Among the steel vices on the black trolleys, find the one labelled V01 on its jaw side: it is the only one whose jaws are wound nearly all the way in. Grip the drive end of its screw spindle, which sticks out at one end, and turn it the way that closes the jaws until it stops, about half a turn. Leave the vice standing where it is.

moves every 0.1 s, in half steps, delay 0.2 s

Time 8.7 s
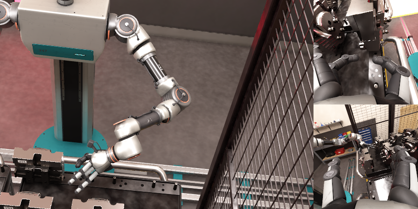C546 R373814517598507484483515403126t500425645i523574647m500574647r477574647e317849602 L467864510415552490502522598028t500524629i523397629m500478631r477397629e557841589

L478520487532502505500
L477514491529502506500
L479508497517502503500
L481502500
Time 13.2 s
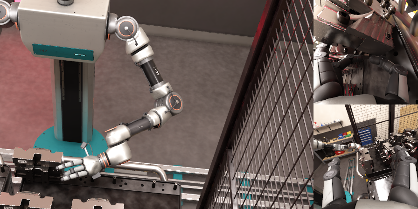C546 R373814517598507484483515403126t500425645i523574647m500574647r477574647e317849602 L457869507411523460503590544012t500517629i523413640m500488631r477411639e556858602

L501500498t500496498m500507497r500499500
Lt500501500i500499499m500499500r500498499
Lt500502500i500499499r500498499
Lt500502500m500497500
Lt500503500m500497500
Lt500507500i500493496m500491500r500494495
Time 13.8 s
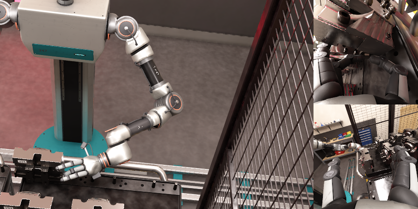C546 R373814517598507484483515403126t500425645i523574647m500574647r477574647e317849602 L457869507411523460503590544014t500518629i523413640m500487631r477411640e556858602

L500500500507500500500t500505500i500490494r500490493
L500500500517500499500i500490493r500489492
L500500500526500499500i500491493r500492494
L501500498532500498500i500493494r500495496
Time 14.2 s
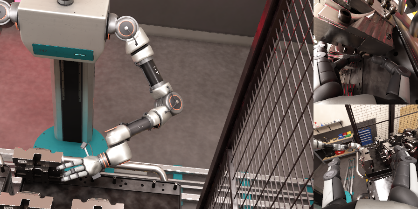C546 R373814517598507484483515403126t500425645i523574647m500574647r477574647e317849602 L457869507411525461503587549027t500523629i523405635m500479631r477403634e557857601

L501498498536500498500r500497497
L500498500536500498500r500498498
L500498500536500498500
L501498498536500498500r500496497
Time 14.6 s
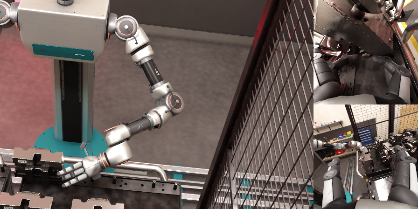C546 R373814517598507484483515403126t500425645i523574647m500574647r477574647e317849602 L457869507412535469504571570029t500524629i523398630m500478631r477400631e556853597

L500500500536500498500r500496496e494476475
L498500499536500498500r500497497
L499500497536500498500
L499498497535500500500
